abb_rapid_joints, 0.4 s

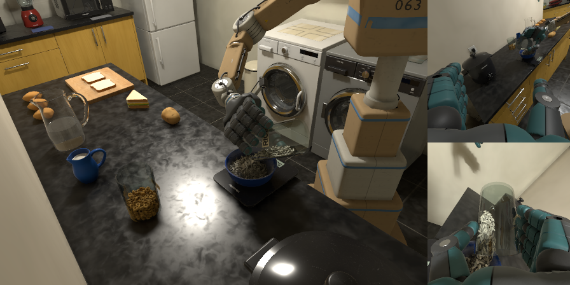R joints -15 56 85 -19 40 118, 506 -485 1082, 87 48 -9, 42 -64 64, 84, tips 0 -60 180, 43 50 184, 14 50 184, -14 50 184, -43 50 184. L joints 44 15 69 84 -81 7, 663 6 1215, 15 -94 -30, -95 -5 -30, 156, tips 0 97 180, 43 -93 183, 14 -93 183, -14 -93 183, -43 -93 183. Torso joints 680. Camera 1139 -523 1538, -80 -13 -59, -11 99 -7
T_ROB_R: MoveAbsJ [-15.3,55.7,84.5,-18.7,39.5,118.0], vmax, fine, tool0;
T_ROB_R: g_MoveTo 84.0;
T_ROB_R: Set_thumb [0.0,-60.0,180.2];
T_ROB_R: Set_index [42.7,49.9,183.7];
T_ROB_R: Set_middle [14.2,50.0,183.7];
T_ROB_R: Set_ring [-14.2,49.8,183.7];
T_ROB_R: Set_little [-42.7,49.8,183.7];
T_ROB_L: MoveAbsJ [44.5,14.9,68.7,84.5,-81.4,7.3], vmax, fine, tool0;
T_ROB_L: g_MoveTo 156.4;
T_ROB_L: Set_thumb [0.0,96.6,180.2];
T_ROB_L: Set_index [42.7,-93.4,183.4];
T_ROB_L: Set_middle [14.2,-93.4,183.4];
T_ROB_L: Set_ring [-14.2,-93.4,183.4];
T_ROB_L: Set_little [-42.7,-93.4,183.4];
Set_torso [680.1];

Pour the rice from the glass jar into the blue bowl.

T_ROB_R: MoveAbsJ [-14.7,55.1,82.5,-16.7,41.7,121.5], vmax, fine, tool0;
T_ROB_R: g_MoveTo 69.1;
T_ROB_R: Set_thumb [0.0,-29.4,176.4];
T_ROB_R: Set_index [42.7,37.5,182.4];
T_ROB_R: Set_middle [14.2,36.6,182.4];
T_ROB_R: Set_ring [-14.2,36.4,182.4];
T_ROB_R: Set_little [-42.7,37.4,182.4];
